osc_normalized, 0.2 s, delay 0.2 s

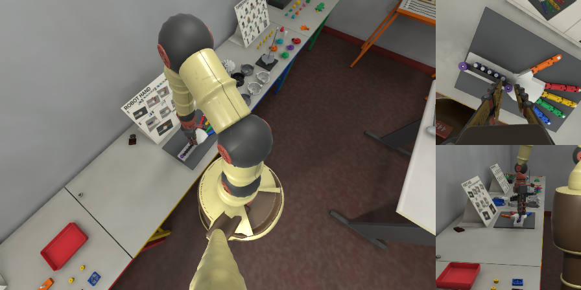R 400 -99 74, 0 0 -100, 56 -83 0, 30. Camera 14 144 971, 26 -31 -91, -77 -64 0

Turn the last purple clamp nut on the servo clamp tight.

[0.000, 0.000, 0.000, 0.000, 0.000, 0.000, 1.00]
